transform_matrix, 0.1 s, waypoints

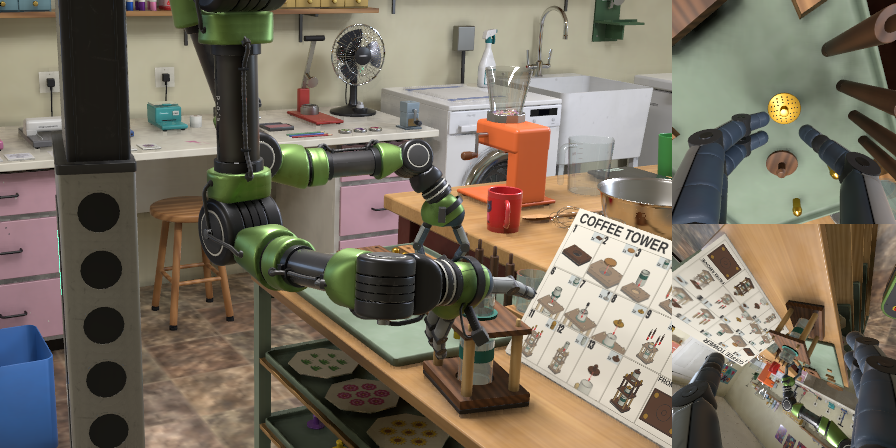R 379 -441 226, 57 54 -62, -81 22 -55, 126, tips 0 -75 146, 12 74 147, -12 74 147. L 599 215 80, -1 -1 -100, 90 -43 0, 32, tips 0 25 146, 12 -24 146, -12 -24 147. Base. Camera -198 -1606 725, 28 92 -27, 96 -29 2
right matrix: 0.157 -0.807 0.569 0.379 -0.816 0.218 0.535 -0.441 -0.556 -0.548 -0.624 0.226; gripper: 0.126; thumb: 0.000 -0.075 0.146; index: 0.012 0.074 0.147; middle: -0.012 0.074 0.147
left matrix: 0.430 0.903 -0.008 0.599 0.903 -0.430 -0.005 0.215 -0.008 -0.005 -1.000 0.080; gripper: 0.032; thumb: 0.000 0.025 0.146; index: 0.012 -0.024 0.146; middle: -0.012 -0.024 0.147
base: 0.000 0.000 0.000

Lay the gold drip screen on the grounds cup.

right matrix: 0.161 -0.808 0.566 0.379 -0.815 0.215 0.538 -0.442 -0.557 -0.548 -0.624 0.226
left matrix: 0.424 0.906 -0.006 0.602 0.906 -0.424 0.000 0.218 -0.002 -0.005 -1.000 0.052; thumb: 0.000 0.025 0.145; index: 0.012 -0.024 0.147; middle: -0.012 -0.025 0.147
